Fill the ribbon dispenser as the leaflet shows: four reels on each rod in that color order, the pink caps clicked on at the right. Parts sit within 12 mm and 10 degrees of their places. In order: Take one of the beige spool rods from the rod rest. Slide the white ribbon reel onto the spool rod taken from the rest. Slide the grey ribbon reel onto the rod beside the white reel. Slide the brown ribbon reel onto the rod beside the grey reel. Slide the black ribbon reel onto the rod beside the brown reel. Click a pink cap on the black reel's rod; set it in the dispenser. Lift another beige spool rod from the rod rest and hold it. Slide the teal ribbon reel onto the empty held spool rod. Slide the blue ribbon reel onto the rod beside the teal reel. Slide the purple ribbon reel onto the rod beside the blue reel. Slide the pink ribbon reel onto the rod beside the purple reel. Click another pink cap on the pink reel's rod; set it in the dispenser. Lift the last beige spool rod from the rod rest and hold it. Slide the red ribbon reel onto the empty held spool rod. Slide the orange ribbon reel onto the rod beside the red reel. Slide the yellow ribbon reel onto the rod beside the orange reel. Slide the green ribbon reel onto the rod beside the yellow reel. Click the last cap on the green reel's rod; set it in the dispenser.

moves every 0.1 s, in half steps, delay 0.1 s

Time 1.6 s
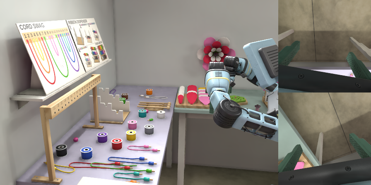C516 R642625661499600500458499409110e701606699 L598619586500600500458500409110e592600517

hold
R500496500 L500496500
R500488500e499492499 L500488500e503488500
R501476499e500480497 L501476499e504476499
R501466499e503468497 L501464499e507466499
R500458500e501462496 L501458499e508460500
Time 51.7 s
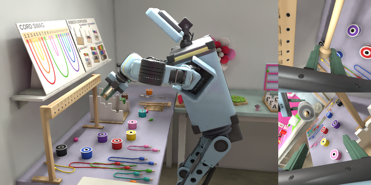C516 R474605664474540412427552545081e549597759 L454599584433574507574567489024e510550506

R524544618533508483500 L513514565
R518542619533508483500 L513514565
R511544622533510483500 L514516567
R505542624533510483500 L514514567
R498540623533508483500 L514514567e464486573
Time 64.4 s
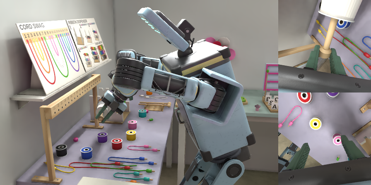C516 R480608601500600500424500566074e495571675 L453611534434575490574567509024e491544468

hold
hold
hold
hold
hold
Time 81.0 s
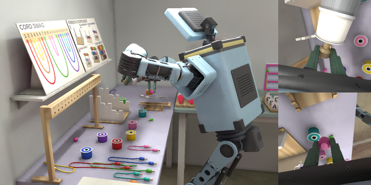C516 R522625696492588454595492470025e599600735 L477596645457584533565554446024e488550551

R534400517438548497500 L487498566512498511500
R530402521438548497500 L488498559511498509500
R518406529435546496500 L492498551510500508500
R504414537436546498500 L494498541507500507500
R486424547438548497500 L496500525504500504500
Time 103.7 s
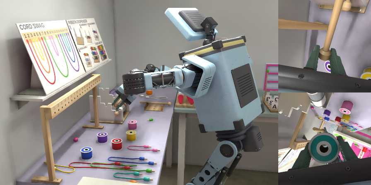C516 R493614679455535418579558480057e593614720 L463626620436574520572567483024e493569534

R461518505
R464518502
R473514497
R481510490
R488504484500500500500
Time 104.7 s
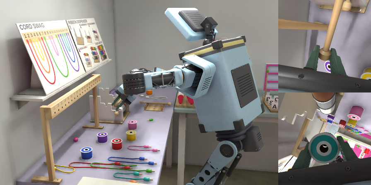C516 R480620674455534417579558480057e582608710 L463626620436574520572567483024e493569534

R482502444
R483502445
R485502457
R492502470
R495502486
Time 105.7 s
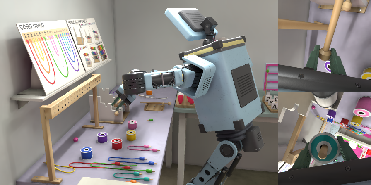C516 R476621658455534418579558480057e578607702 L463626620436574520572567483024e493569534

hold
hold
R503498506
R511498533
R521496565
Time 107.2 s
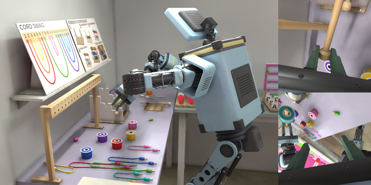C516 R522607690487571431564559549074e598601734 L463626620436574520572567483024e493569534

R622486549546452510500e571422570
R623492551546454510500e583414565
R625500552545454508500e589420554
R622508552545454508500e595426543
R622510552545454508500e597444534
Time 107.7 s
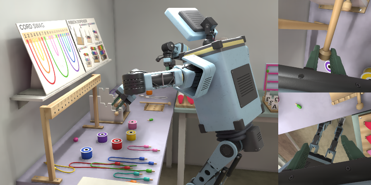C516 R555606704501594466529532590074e618582751 L463626620436574520572567483024e493569534

R618508550543456509500e602446524
R597510542536462508500e588462515
R571506531528472504500
R539506516515484502500
R511502506
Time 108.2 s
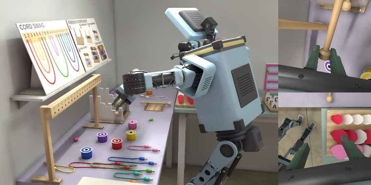C516 R581608715499600500495500600074e644571757 L463626620436574520572567483024e493569534

hold
R500500500
hold
B500502503
B500506509
B501510517
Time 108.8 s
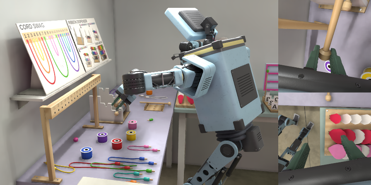C516 R580608716500600500494500600074e644571756 L463626620436574519572567483024e493569534

B501515524
B501519530
B501523536
B501526542
B501529546
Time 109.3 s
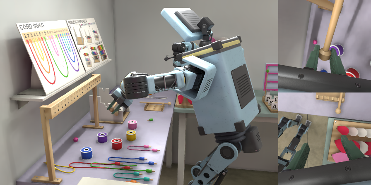C516 R565608706500600500485500599074e624571752 L458626599434574513574567490024e496569516

B501531550
B501533554
B501535557
B500537559
L499500498500500500500 B500538560
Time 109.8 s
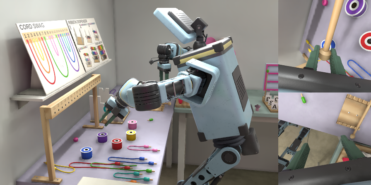C516 R537608681500600500466500594074e586571739 L453626556433574500574567505024e507569482

B501538561
B501537561
L501500502 B501536559
B501535557
B501534554
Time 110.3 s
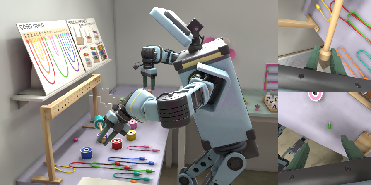C516 R512608646500600500445500584074e547571713 L458626504435574485571567522024e528569445

B501532551
B501529547
B500526542
R500500502500500500500 B500522536
B501519531
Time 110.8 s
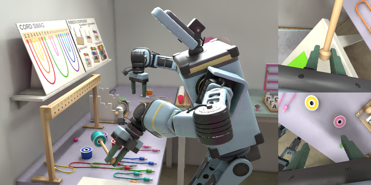C516 R497608611500600500430500571074e516571682 L473626462439574472565567536024e555569416

L500498502 B501515524
B501511517
B501506510
hold
hold
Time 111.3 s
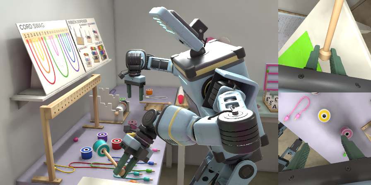C516 R493608598500600500425500566074e508571672 L480626447441574468563567540024e563569409

hold
hold
hold
R474516476496504506508 L489488517500506500500
R447536452489508513500 L475472536500512500500
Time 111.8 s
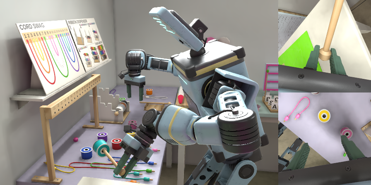C516 R493608599500600500425500566074e508571673 L480626448441574468563567540024e563569410

R426550435485510517500 L460460553500518500500
R413556426483510521500 L451454565500522500500
R409558420480512523500 L449448571500524500500
R409558420480512523500 L451446573502524500500e446460524
R407558419480512523500 L449446573502524500500e448456529
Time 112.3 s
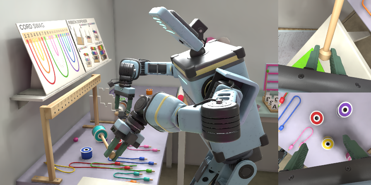C516 R471622579482597486432498573082e500582660 L468613465436574479569567527024e547560415

R409558422480512523500 L449446573500524500500
R409556420480512523500e482540445 L453450569500524500500
R409556422480512523500e484540441 L458452563500522502500
R411558424480512523500e488544439 L467462550502518502500
R419560430483512521500 L475476536502512500500
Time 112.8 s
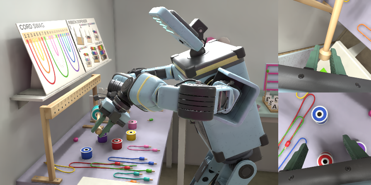C516 R449636560463589474440499580082e495591647 L457601482433574492573567512024e536552422

R439558448489508515500 L487486519
R462552469 L496494506500502500500
R481532487498500504500
R494512496
hold
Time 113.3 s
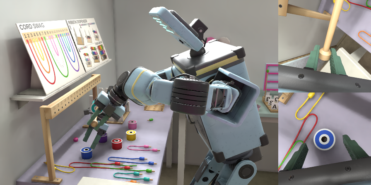C516 R435650548453582469445500583082e494600635 L453597487433574496574567508024e533550425

hold
hold
hold
L502500498
hold
hold
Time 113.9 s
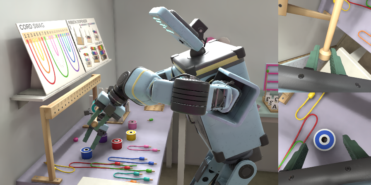C516 R435650548452582469445500583082e494600635 L454597486433574496574567508024e533550425

hold
R493526491
R485550485
R485558483
R485548487498500500460
R490528493498502500460 L500500500
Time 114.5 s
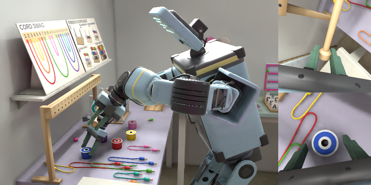C516 R432658545453582469445500583082e495604630 L454597486433574496574567508024e533550425

R496508498500502502460
R500498500500500502460
R502500500500500500490
R500500500500500500490
R502496500500500500490
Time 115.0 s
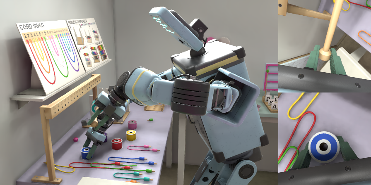C516 R431662544452582468445500584057e495606629 L454597486433574496574567508024e533550425

R510470507
R521442513
R535424518494502496500e495466546
R551422520487506491500
R571428517473516480500
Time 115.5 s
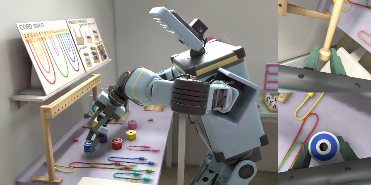C516 R437649547453582466446504584057e495600638 L454597486433574496574567508024e533550425

R585434514458524471500
R577422515448528466500
R559404518444528464500e531500570
R541390519444528462500e528490562
R527384520446528462500e527488552
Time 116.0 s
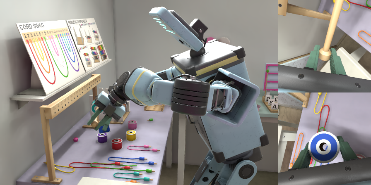C516 R455629551463575445470546583057e501601653 L454597486433574496574567508024e533550425

R517380521448528464500e525488544
R510378523448528466500e521488540
R502378522448528466500e518490533
R495378522446528464500e516492525
R479384521444530464500
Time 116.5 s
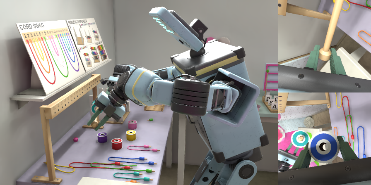C516 R459596558467553422512584552057e507598665 L454597486433574496574567508024e533551425

R461402515446530466500
R440426504450528469500
R429448487456524473500
R448470466471516482500
R475482456487508491500
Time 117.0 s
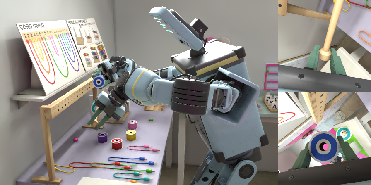C516 R447572560458524412547588502057e507599663 L454597487433574496574567508024e533550425

R494492470
R501498490
hold
hold
R506520500504500500500
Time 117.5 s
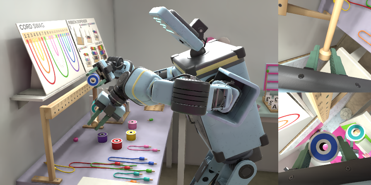C516 R444570554456521413551586495057e503600657 L454597487433574496574567508024e533550425

R512542501508502501500
R516560499510502501500e515516515
R518566497512502501500
R519566491512502501500
R519558483510500499500
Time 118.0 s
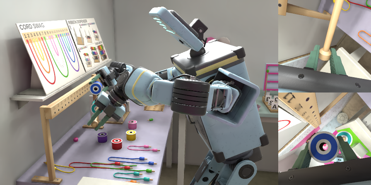C516 R447581553455527415550587500057e506603660 L454597486433574496574567508024e533550425

R514544475508500499500
R508530470506500500500
R504514472
R504504474
R502502474
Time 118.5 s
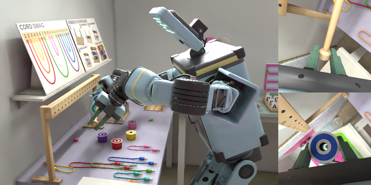C516 R450592547455532417550586506057e506608656 L454597486433574496574567508024e533550425

R500502470e488500475
R499502458500502500500e482500465
R502500446
R502502440
R502502442
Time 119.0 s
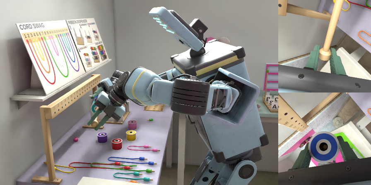C516 R451592537454532417550586506057e502609647 L454597486433574496574567508024e533550425

R501502456
R500500468
R501500484
hold
hold
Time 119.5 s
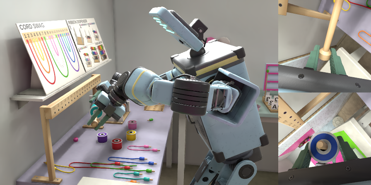C516 R451593526454532417550586506057e499611636 L454597486433574496574567509024e533550425

hold
R498500500500500500517
hold
hold
hold
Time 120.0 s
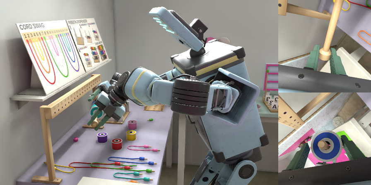C516 R451593526454532417550586506074e499611636 L454597486433574496574567508024e533550425

R501498518e503494520
R500498552e513490551
R499496580502500500508e521488574
R498498592504498500500e525482580
R498514582518496499500 L500510500
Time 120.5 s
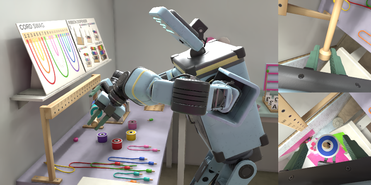C516 R451592541454533418550586507082e503608650 L454597487433574496574567508024e533550425

R500538564538494497500 L500526500
R500568556557492494500 L500544500
R500590564569490495500 L500556500
R499600576575490495500 L500552502
R498602584577490493500e486460499 L500542502502502500500
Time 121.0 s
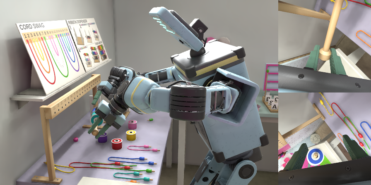C516 R450612559461573443551568553082e502597657 L453609487433574496574567508024e531556425

R498600586577490493500e483466491 L500526502
R498598586577490493500e481476483 L502512500
R498598584575490493500e482488475
R496592582571492495500
R496586564556494496500
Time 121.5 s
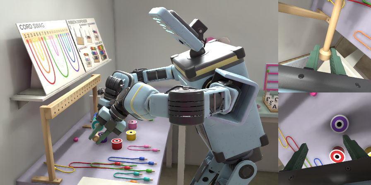C516 R450636580468595495547520586082e499592654 L454612487433574496574567508024e531557425

R491574538532496498500
R493550516512498499500
R498522504
hold
R500500500500500502500
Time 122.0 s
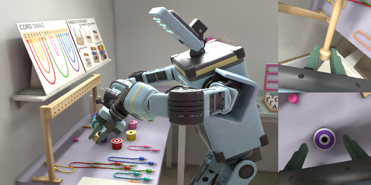C516 R448650588470594515545500589082e498595650 L454612487433574496574567508024e531557425

hold
hold
R496528500
R492554499
R490560501
